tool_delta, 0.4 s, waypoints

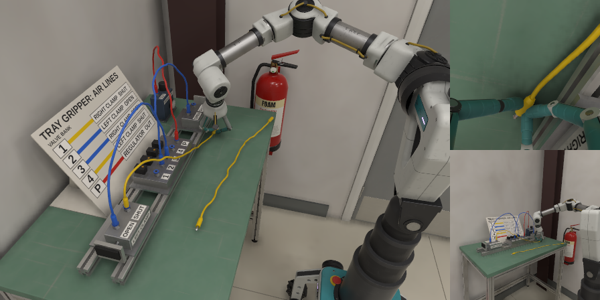R -29 730 1041, -1 90 43, -88 -21 42, 9, tips 0 -8 194, -3 10 194, -10 9 199. Camera 740, 1 62 78, 100 -1 0

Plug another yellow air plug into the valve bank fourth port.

R501497499500502500491t500505501i501489499m515488494
